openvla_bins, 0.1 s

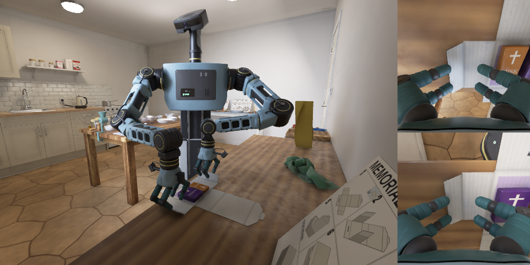R -89 236 591, 2 97 24, 53 -21 82, 38, tips 19 -29 113, 19 25 111, -19 25 111, -19 -29 113. L 37 192 791, -1 98 19, -53 15 -83, 38, tips 19 28 112, 19 -26 110, -19 -26 110, -19 27 112. Base. Camera 377, 0 -98 -21

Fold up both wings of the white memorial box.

130 125 132 134 129 124 70 128 128 128 128 128 128 128 128 128 128 128 128 125 127 124 119 127 133 83 128 128 128 128 128 128 128 127 129 128 128 128 128 128 128
